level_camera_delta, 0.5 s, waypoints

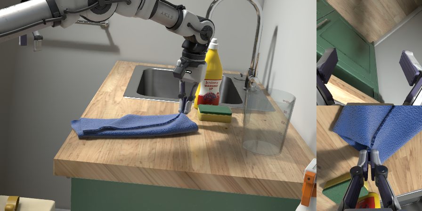R 106 361 1118, -5 100 2, -92 -6 39, 3. L -425 305 1474, 0 100 0, -68 0 74, 96. Camera 412, 3 31 95, 100 -9 0

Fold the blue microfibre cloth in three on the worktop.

R516500466500500500498 L500500500500500500500
